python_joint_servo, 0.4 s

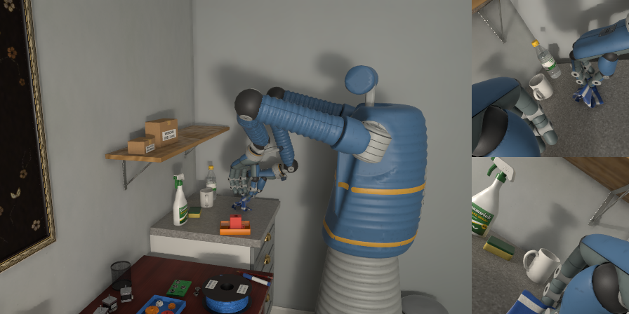R joints 111 -8 -18 126 -9 78 20, 638 -349 948, 43 0 -90, 90 0 43, 0, tips 27 65 196, 37 88 200, 8 84 198, -22 82 194. L joints 111 18 61 116 -122 -44 76, 569 -79 1066, 0 0 -100, -77 64 0, 41, tips 27 -41 198, 37 -108 199, 7 -108 199, -22 -109 194. Torso joints 405. Camera 128 1709 1637, 26 -94 -21, -96 -27 0
right.servo_j([1.939, -0.144, -0.317, 2.203, -0.149, 1.360, 0.348])
right.gripper.move(0.000)
right.move_thumb(0.027, 0.065, 0.196)
right.move_index(0.037, 0.088, 0.200)
right.move_middle(0.008, 0.084, 0.198)
right.move_ring(-0.022, 0.082, 0.194)
left.servo_j([1.936, 0.317, 1.060, 2.018, -2.129, -0.775, 1.326])
left.gripper.move(0.041)
left.move_thumb(0.027, -0.041, 0.198)
left.move_index(0.037, -0.108, 0.199)
left.move_middle(0.007, -0.108, 0.199)
left.move_ring(-0.022, -0.109, 0.194)
torso.move(0.405)

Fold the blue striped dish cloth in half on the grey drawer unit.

right.servo_j([1.984, -0.155, -0.321, 2.137, -0.224, 1.114, 0.391])
right.move_thumb(0.030, 0.084, 0.189)
right.move_index(0.036, 0.074, 0.194)
right.move_middle(0.008, 0.079, 0.196)
left.move_thumb(0.027, -0.042, 0.198)
